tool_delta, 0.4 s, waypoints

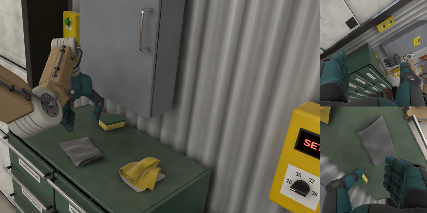R -233 523 1043, 16 97 17, -97 19 -13, 64, tips 0 -46 180, 43 44 184, 14 44 184, -14 44 184, -43 44 184. L -847 534 1086, 89 3 46, 25 -87 -43, 156, tips 0 96 180, 43 -93 184, 14 -93 184, -14 -93 184, -43 -93 184. Camera 634, 4 40 92, 100 -9 0

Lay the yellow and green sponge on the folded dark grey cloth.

R499501499500500501505t500497500i500502500m500502500r500502500l500502500 L500500500500500500500t500499500i500501500m500501500r500501500l500501500
